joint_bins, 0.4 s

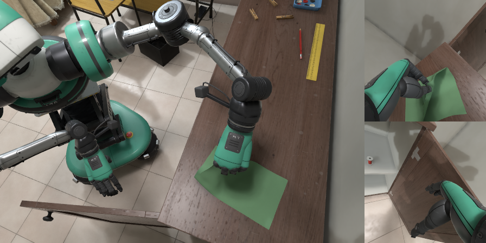R joints 125 8 -106 115 -122 85 -67, 464 91 701, 0 0 -100, 100 0 0, 96, tips 15 -12 123, 21 106 124, 4 106 125, -13 107 122, -28 104 102. L joints -26 119 52 65 135 -72 -50, 645 412 894, 1 0 -100, -69 73 -1, 0, tips 15 -38 126, 16 -52 126, 7 -44 66, -10 -42 59, -21 -41 54. Torso joints 63. Camera 780 285 1454, -46 14 -88, 42 90 -8

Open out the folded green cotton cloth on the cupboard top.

128 128 128 128 128 128 128 255 128 128 128 128 128 128 128 128 128 128 128 128 128 128 128 128 157 122 104 122 145 179 0 128 128 128 128 128 128 128 128 128 128 128 128 128 128 128 128
